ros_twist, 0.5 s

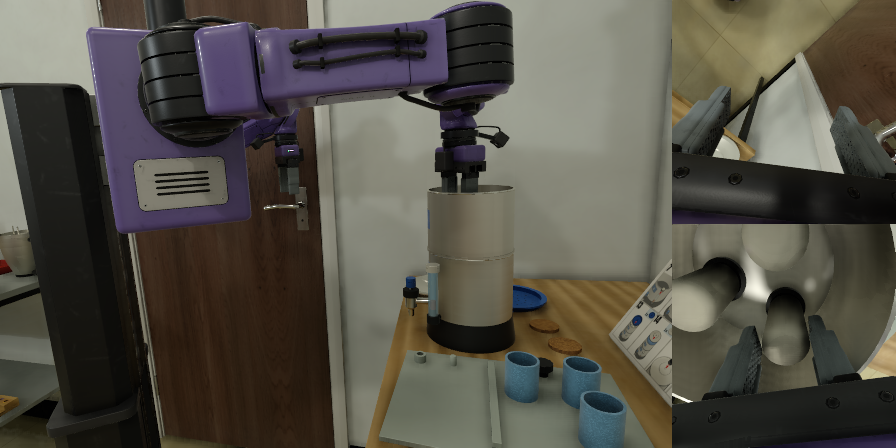R 551 -80 282, 0 0 -100, -1 -100 0, 45. L 326 385 313, 0 0 -100, 0 100 0, 94. Base. Camera 47 -699 398, 35 92 -17, 93 -37 -6

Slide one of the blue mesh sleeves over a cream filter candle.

right_twist: {linear: {x: -0.002, y: -0.014, z: 0.103}, angular: {x: 0.00, y: 0.00, z: -0.02}}
right_gripper: {position: 0.045}
left_twist: {linear: {x: 0.000, y: 0.000, z: 0.000}, angular: {x: 0.00, y: 0.00, z: 0.00}}
left_gripper: {position: 0.094}
cmd_vel: {linear: {x: 0.000, y: 0.000}, angular: {z: 0.000}}
